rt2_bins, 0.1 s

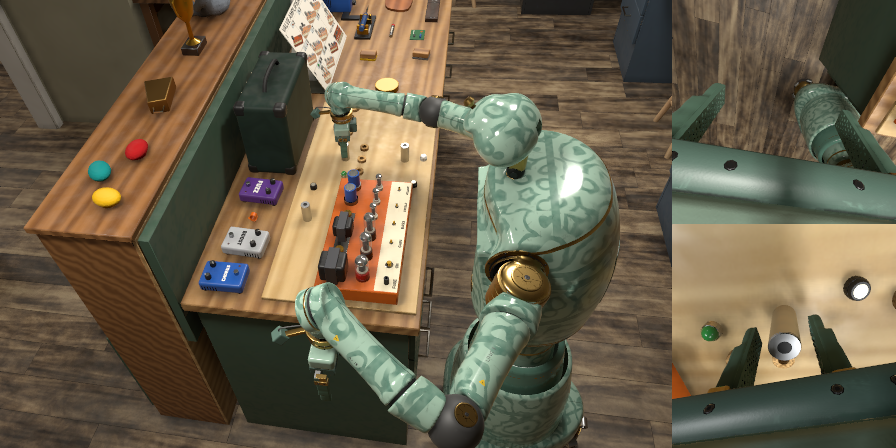R 577 -490 857, 0 0 -100, 15 -99 0, 48. L 440 399 1043, 0 0 -100, 0 -100 0, 110. Base. Camera 245 950 2079, 18 -66 -73, -98 -18 -8

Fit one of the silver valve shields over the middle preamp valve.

0 128 128 128 128 128 128 221 128 128 128 128 128 128 0 128 128 128
